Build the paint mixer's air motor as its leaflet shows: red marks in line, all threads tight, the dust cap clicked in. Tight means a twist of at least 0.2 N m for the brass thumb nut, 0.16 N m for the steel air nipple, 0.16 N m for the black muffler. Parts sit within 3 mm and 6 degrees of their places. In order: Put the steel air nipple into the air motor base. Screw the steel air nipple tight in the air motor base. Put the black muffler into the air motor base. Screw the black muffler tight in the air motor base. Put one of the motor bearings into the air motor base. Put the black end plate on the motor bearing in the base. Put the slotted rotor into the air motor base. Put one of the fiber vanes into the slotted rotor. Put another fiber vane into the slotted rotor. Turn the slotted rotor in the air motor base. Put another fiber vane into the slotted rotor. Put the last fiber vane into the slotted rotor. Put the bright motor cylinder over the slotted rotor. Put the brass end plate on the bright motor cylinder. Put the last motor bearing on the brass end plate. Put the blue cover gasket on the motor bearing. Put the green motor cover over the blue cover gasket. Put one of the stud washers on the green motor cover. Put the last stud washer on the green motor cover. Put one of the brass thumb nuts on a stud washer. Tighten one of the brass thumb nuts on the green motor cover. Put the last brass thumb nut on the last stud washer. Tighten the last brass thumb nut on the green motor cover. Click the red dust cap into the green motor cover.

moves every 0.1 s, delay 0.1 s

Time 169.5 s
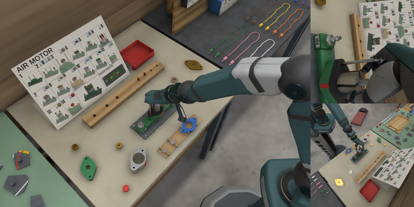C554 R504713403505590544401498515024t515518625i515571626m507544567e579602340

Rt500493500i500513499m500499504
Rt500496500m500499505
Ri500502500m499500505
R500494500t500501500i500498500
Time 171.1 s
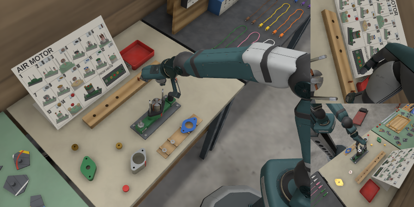C554 R501693415508593535405497530028t515517625i515576625m506543573e583601340

R488527550493515505500i500497500
R488528550493515505500t500504501i500497501
R489529549494514505500t500504500i500497500
R490530547495514506500i500496499m500500499
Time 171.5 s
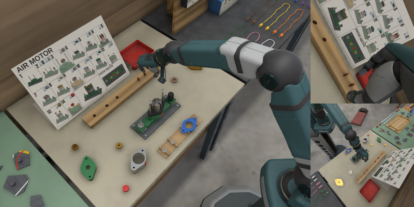C554 R496703435509597521413497550022t515521625i515573625m506543574e573614355

R490529544495513506500t500504500i500496500m500501500
R491526537496511505500t500503500i500498500
R493522528498508504500t500506499i500495500m500500498
R496519517499505503500t500502500i500499500m500500501
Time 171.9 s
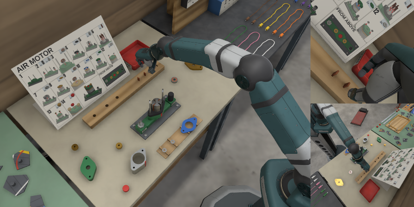C554 R492715452505599512424497565016t516525625i515569625m506544574e566630368

R499519507t500505499i500495499m500500499
R500516502t500501500i500499500m500500501
R500509500t500505499i501495499m500500499
Rt499498501i499501501m500500501
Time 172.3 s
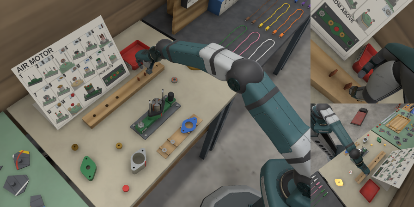C554 R491722457503599510427496568010t516529624i516565625m506544573e565638371

hold
hold
R500507500i500501500m500500501
R501514500
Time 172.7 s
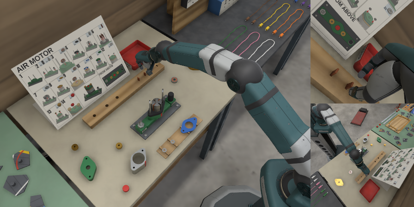C554 R491723457503599510427495568012t515528625i515566626m506544574e565638371

R501513500
hold
R500501500
Rt500507500i500495500
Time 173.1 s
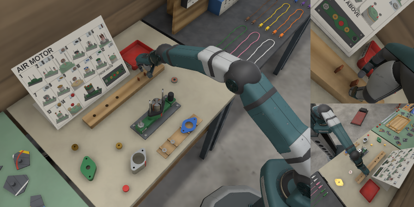C554 R491727457503599511427495568012t515527625i515567626m506543574e564640372

hold
Rt500507500i500494500
Rt500506500i500494500
Rt500506500i501494500
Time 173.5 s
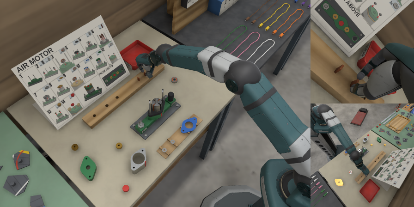C554 R491727457503599511427495568003t515534625i515561626m506543574e564640372

Rt500506500i501494500
Rt500504499i500496499
Rt501507497i501493497m500500498
R500499500t501508497i501492497m500500497
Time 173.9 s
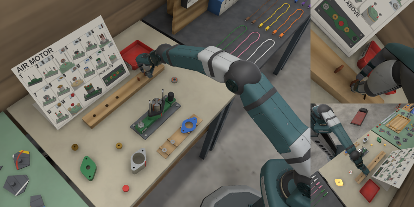C554 R491727457503599511427495568000t515536626i516559626m506543574e564640372

R500493500t501511497i502490498
R500487499m500500497
R500484500i502490497m500500497
R500485500
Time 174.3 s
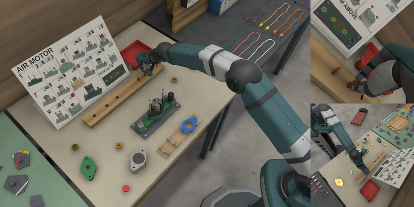C554 R491724456503599510427495568000t515537625i516558627m506544571e564638372

R501490501m500500497
hold
Rm500500497
hold
R500498498
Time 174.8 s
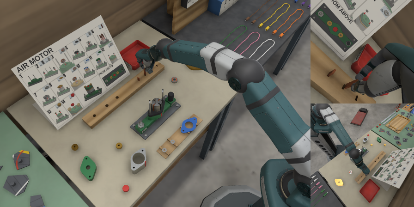C554 R491721457503599511427495568000t515537625i516558626m506544566e565636371

R502491490m500501498
R504484480499500500500
R507479468498500500500
R510479459497500500500
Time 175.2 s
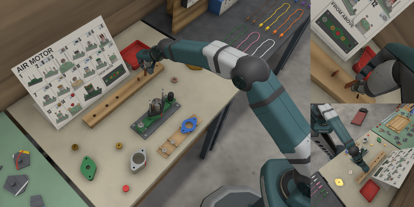C554 R492716451503599510427496568000t515537625i516558626m506545565e566632368

R511478454496500500500
R511477451496499500500
R511476449496499500500
R511476448495499500500
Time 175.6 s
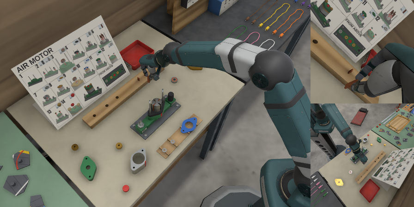C554 R497707432502600506426498568000t515537625i516558626m506545565e572616357

R510475450495499499500
R508477454496498499500t503510497i501491497
R506483463497499499500
R504490473497499500500
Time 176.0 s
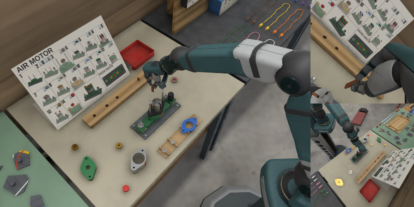C554 R501698413502600501425501566000t515537625i516558626m506545564e580604345

R502498483
R500505489
R498509494
R498511497
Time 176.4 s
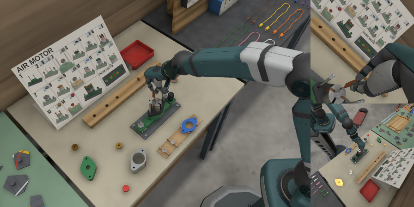C554 R502697406502600499425502566000t517537625i516558626m506545564e583601340

R499508499
hold
Rt500510497
hold
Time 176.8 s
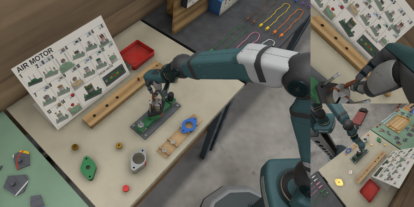C554 R501700406502600498425502566000t517537625i516558626m506545564e582602341

hold
R500500501
R501500502
hold
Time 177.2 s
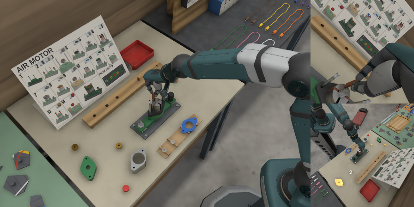C554 R501700406502600499425502566000t516537625i516558626m506545565e582602341

R501501502
R501501501
hold
hold
